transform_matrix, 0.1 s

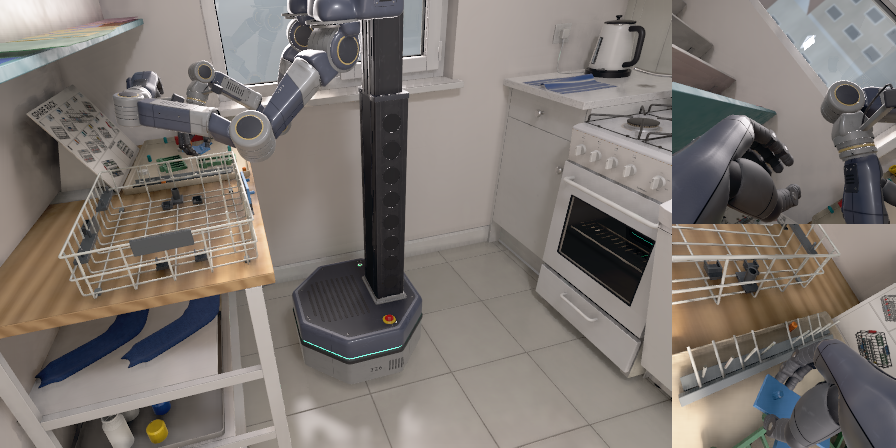R 473 -95 899, -16 -5 -99, 81 57 -16, 35, tips 16 22 124, 23 71 125, 7 72 125, -10 43 56, -22 42 51. L 544 -29 1085, -6 -82 -57, 4 57 -82, 21, tips 15 -29 124, 21 -65 125, 4 -65 125, -12 -65 121, -28 -67 109. Base. Camera 340 1257 1328, -19 -85 -50, -97 25 -6
right matrix: -0.570 0.805 -0.164 0.473 0.820 0.570 -0.050 -0.095 0.053 -0.164 -0.985 0.899; gripper: 0.035; thumb: 0.016 0.022 0.124; index: 0.023 0.071 0.125; middle: 0.007 0.072 0.125; ring: -0.010 0.043 0.056; little: -0.022 0.042 0.051
left matrix: -0.997 0.044 -0.063 0.544 0.077 0.567 -0.820 -0.029 0.000 -0.823 -0.569 1.085; gripper: 0.021; thumb: 0.015 -0.029 0.124; index: 0.021 -0.065 0.125; middle: 0.004 -0.065 0.125; ring: -0.012 -0.065 0.121; little: -0.028 -0.067 0.109
base: 0.000 0.000 0.000

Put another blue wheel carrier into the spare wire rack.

right matrix: -0.573 0.803 -0.161 0.473 0.818 0.574 -0.050 -0.104 0.052 -0.161 -0.986 0.925; gripper: 0.020; thumb: 0.016 0.040 0.120; index: 0.023 0.063 0.123; middle: 0.006 0.062 0.122; ring: -0.011 0.043 0.056; little: -0.021 0.041 0.051
left matrix: -0.995 0.058 -0.086 0.534 0.103 0.565 -0.818 -0.030 0.001 -0.823 -0.568 1.082; index: 0.021 -0.064 0.126; middle: 0.004 -0.065 0.126; ring: -0.012 -0.066 0.122; little: -0.028 -0.068 0.109
